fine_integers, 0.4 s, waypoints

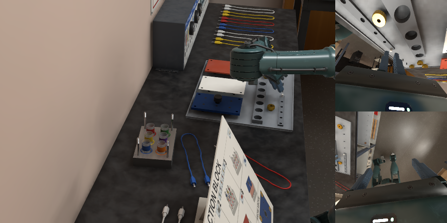R 382 -165 327, 0 0 -100, 0 -100 0, 110. L 404 236 60, 11 -52 -85, 98 20 0, 14. Base. Camera -882 1143 889, 79 -31 -52, -35 -94 2
38217,-16507,32722,31416,1,2,11000,40377,23552,5993,16820,20671,-4881,1446,0,0,0

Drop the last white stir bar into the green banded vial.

38215,-16515,32692,31417,-1,0,11000,40905,21029,3656,16852,20669,-4864,1446,-1,-3,-2
